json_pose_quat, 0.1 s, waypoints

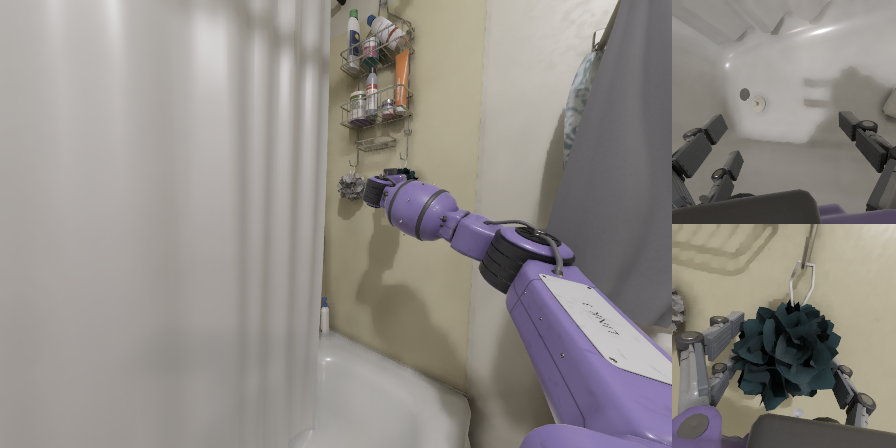R 625 -845 1091, 16 -98 14, -99 -17 0, 104. L 603 40 363, 43 35 -83, 17 -94 -31, 128. Head -50 5. Camera 281 -70 1025, 64 -76 -9, -77 -64 0
{"right": {"position": [0.625, -0.845, 1.091], "rotation": [0.487, 0.501, -0.425, 0.576], "gripper": 0.104}, "left": {"position": [0.603, 0.040, 0.363], "rotation": [0.173, -0.956, -0.045, -0.231], "gripper": 0.128}, "head": [-0.873, 0.088]}

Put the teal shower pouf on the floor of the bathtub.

{"right": {"rotation": [0.485, 0.502, -0.424, 0.577], "gripper": 0.090}, "left": {"position": [0.602, 0.041, 0.364], "rotation": [0.174, -0.956, -0.045, -0.232]}, "head": [-0.866, 0.098]}
